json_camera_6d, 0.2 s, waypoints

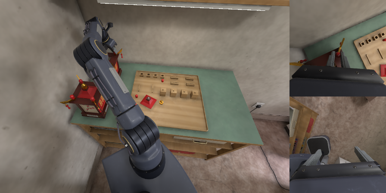R 545 467 131, 0 57 82, 47 72 -51, 110. L -211 -316 858, 24 25 94, 81 48 -34, 18. Base. Head 62 55. Camera 723, 0 -57 -82
{"right": {"position": [0.545, 0.467, 0.131], "rotation": [0.883, -0.384, 0.271, 0.470, 0.723, -0.506], "gripper": 0.110}, "left": {"position": [-0.211, -0.316, 0.858], "rotation": [0.539, -0.837, 0.090, 0.808, 0.484, -0.337], "gripper": 0.018}, "base": [0.000, 0.000, 0.000], "head": [1.081, 0.959]}

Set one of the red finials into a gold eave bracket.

{"right": {"position": [0.545, 0.466, 0.131], "rotation": [0.883, -0.384, 0.272, 0.470, 0.723, -0.506], "gripper": 0.110}, "left": {"position": [-0.211, -0.312, 0.863], "rotation": [0.540, -0.836, 0.095, 0.807, 0.482, -0.340], "gripper": 0.000}, "base": [0.000, 0.000, 0.000], "head": [1.081, 0.959]}
